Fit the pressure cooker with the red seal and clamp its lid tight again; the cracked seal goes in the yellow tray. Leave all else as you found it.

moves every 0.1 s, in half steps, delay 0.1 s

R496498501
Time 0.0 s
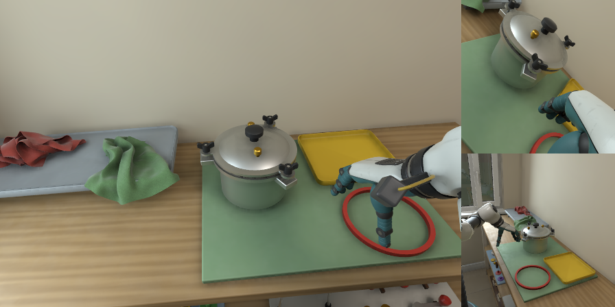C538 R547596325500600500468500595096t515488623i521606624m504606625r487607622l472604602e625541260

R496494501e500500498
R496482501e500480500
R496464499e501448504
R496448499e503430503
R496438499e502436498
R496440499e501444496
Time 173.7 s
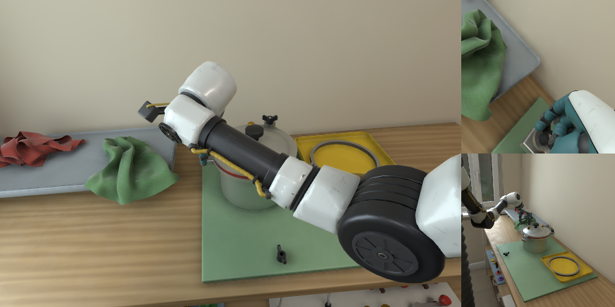C538 R475597377500600500469500595032t515513624i516578626m506543574r490540566l478539560e538563297

R533494516i500503500
R539496499i500503500
R538498484
R530498474i499502500
R520498466
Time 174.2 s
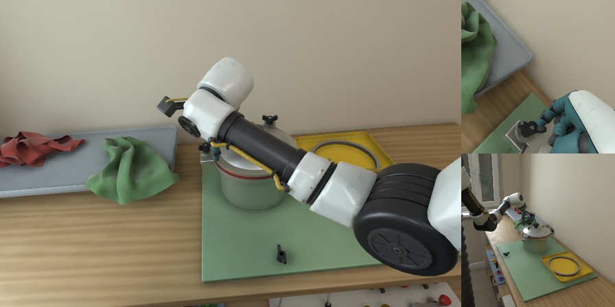C538 R483597376500600500469500595035t515514624i516584626m506543574r490540566l478539560e545566297

R505498460i499498499
R493498457i499496499
R479498467i499495500
R468498476i500495500
R463498492i501495500
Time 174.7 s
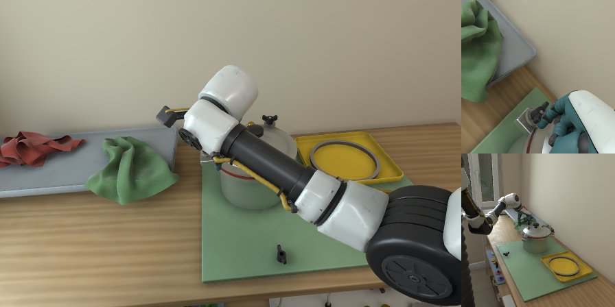C538 R480598369500600500470500595033t515513624i513580625m506543574r490540566l478539560e543568291

R462498504
R469498520i502499500
R479496530
R490496526i501502501
R496496516i500504501
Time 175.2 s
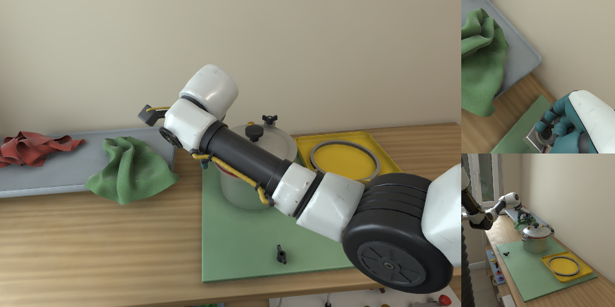C538 R474598373500600500469500595030t515513624i516575625m506543574r490540566l478539560e538564294

R500494500i500506501
R500490490i499507500
R501490488i499508500
R500492490
hold
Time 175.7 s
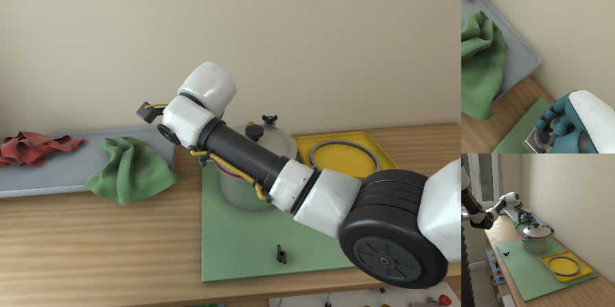C538 R474597373500600500469500595034t515514624i515581626m506543574r490540566l478539560e537564294

Ri499502500
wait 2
Ri499501500
R500494498i499500499
Ri500500499
hold
Ri501500500
hold
Ri500499501
R500490498
R500470498
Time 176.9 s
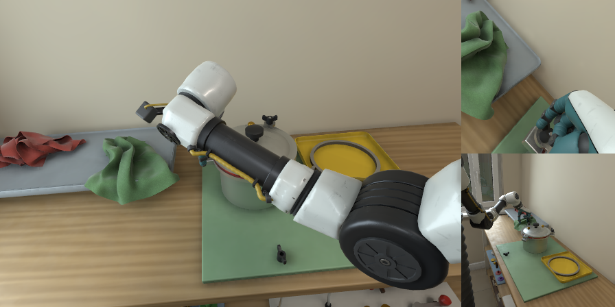C538 R474597373500600500469500595034t515513624i515581625m506543574r490540566l478539560e537564294

R506452491502494500500t500505500i500495500
R524446475500478500500
R545462455500460500500i500495500
R565488439500444500500t500504500i500494500
R574518428500436500500t500504500
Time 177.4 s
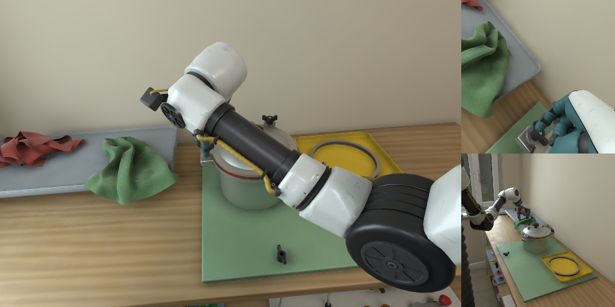C538 R480588366500600501450499587025t515518624i515575626m506543574r490540566l478539560e546568292

R576536425500434500500t500504500
R573546424500434500500t500504499i500495499
R573554424498432500500t500501500i500499500
R571562424498432500500
R570566426498432500500i500502500
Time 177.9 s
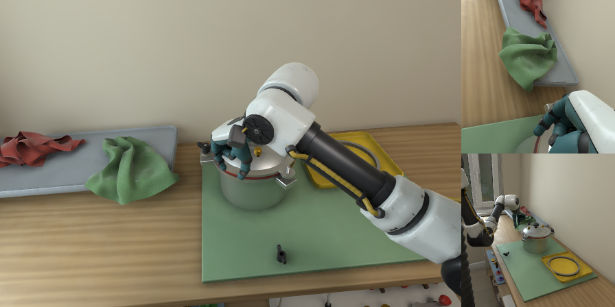C538 R498599349500600501413500549019t515522624i515570626m506543574r490540566l478539560e577574289

R567570429498432500500
R566576433498432500500
R563578438498434500500
R558574443498440502500
R548564451498448502500
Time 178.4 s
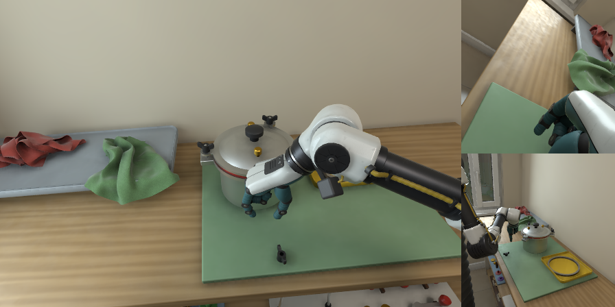C538 R512616335500600501400500499020t515522624i515571625m506543574r490540566l478539560e600569290

R537552461500458500500
R525536473500468500500
R512518482
R504506493
hold
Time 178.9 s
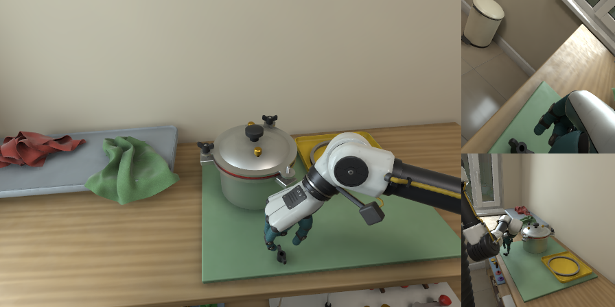C538 R518624329500600500403500476020t515522624i515571625m506543574r490540566l478539560e604568290

hold
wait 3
R496500499
hold
hold
hold
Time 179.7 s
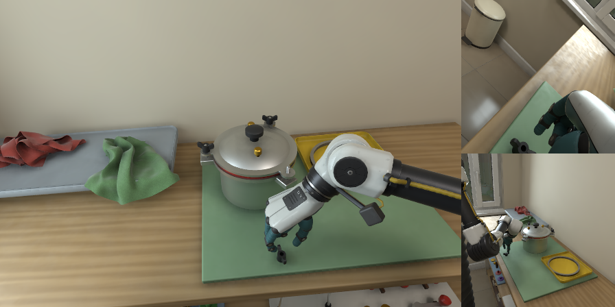C538 R518625329500600500403500476020t515522624i515571625m506543574r490540566l478539560e604568290

R494518499
R488536497
R488548497
R492540500
R498524502
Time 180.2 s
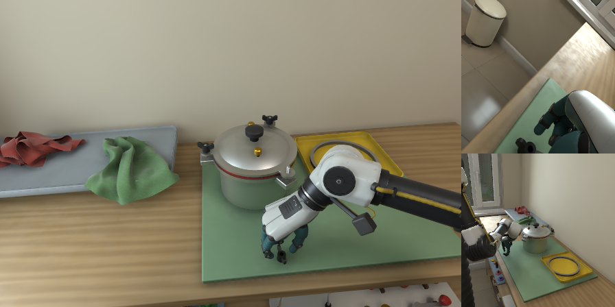C538 R517632329500600500403500476020t515522624i515571625m506543574r490540566l478539560e599571287

hold
hold
R498498498
Rt500511500i500489500
Rt500505499i500497499
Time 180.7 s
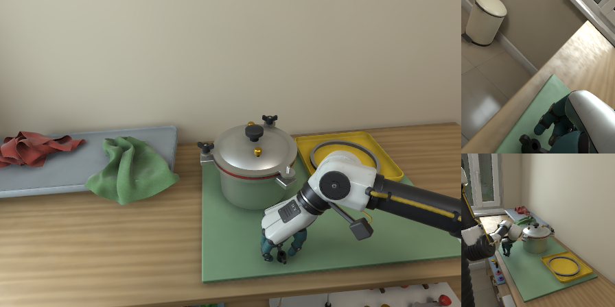C538 R516634329500600500403500476018t515524625i515570625m506543574r490540566l478539560e598571286

Rt500504500i500497500
Rt500504500i500496500
Rt500503500i500498500
Rt500504500i500496500
Rt500503499i500497499
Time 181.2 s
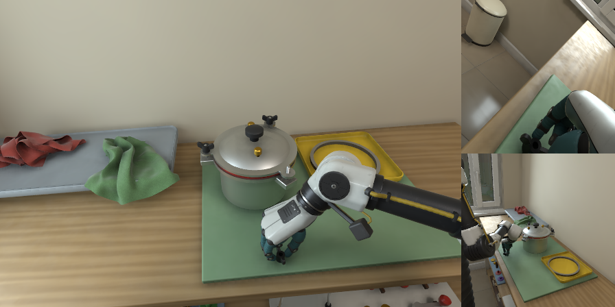C538 R516634329500600500403500476007t515531624i515564625m506543574r490540566l478539560e598571286

Rt501507498i501492498m500500498r500500498l501500498
Rt501512496i502488496m500500497r500500497
Rt501510497m500500497l501500497
Rt500510497m500500497r500500497
Rm500500497r500500497l500500498
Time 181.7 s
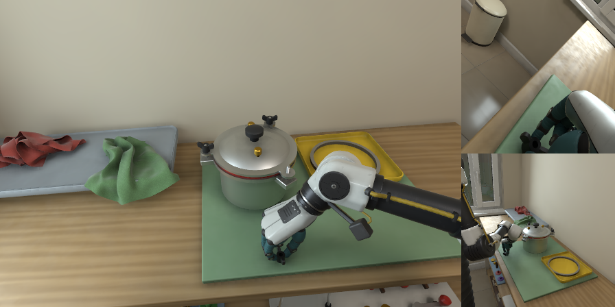C538 R516634329500600500403500476004t515533624i516561624m507544570r490540562l479540556e598571286

R498488500m500500497l500500498
R498468500t501511497m500500497r500500497l500500498
R497454497
R497450497i501489497m500500497r500501497l500501498
R497460497
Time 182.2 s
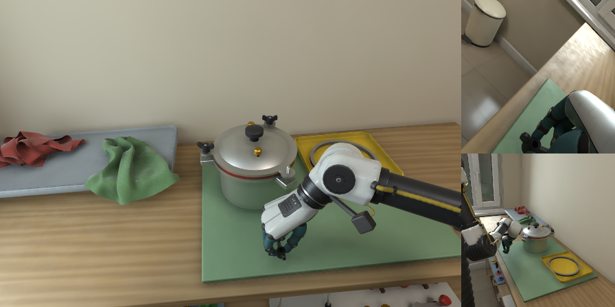C538 R516627329500600500403500476004t515533624i516561625m507544567r490540559l479540554e601570288

Rm500500497r500501498l500501498
hold
hold
R500478510500496500500m500501499r500501499l500501499
R503458523500492500500
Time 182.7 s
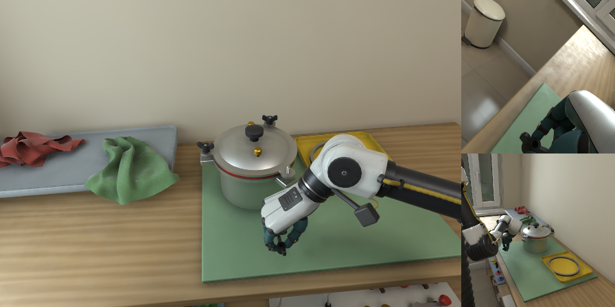C538 R516623330500600500403500475004t515533624i515561625m507544563r490541557l478541551e602569290

R506434538500486500500t501508497i501491497m500501499r500501499
R508426545500484500500t501506498i501493498r500502499
R511412552500480500500
R512406556500478500500
R513404560500478500500
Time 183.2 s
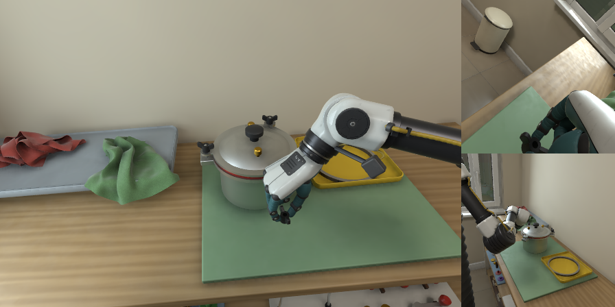C538 R519607340499600501407500463005t515533624i515561625m507545563r490543556l478542551e608556310

R515410563498478500500t500508498i501492498
R513424569498480500500t501509497i502491497
R509442568498480500500
R509466561500484500500t501510497i502490497
R507484549500488500500t501511497
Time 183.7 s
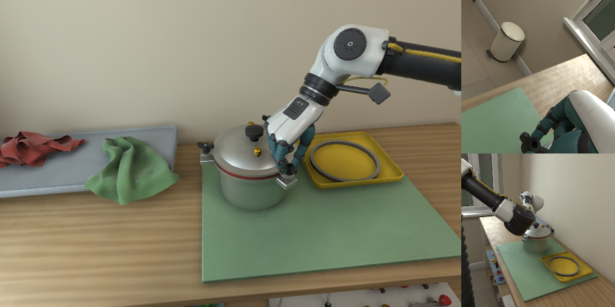C538 R522591356499600500415499448005t516533623i516561625m507545563r490543556l478542551e606541326

R506496528
hold
hold
hold
hold
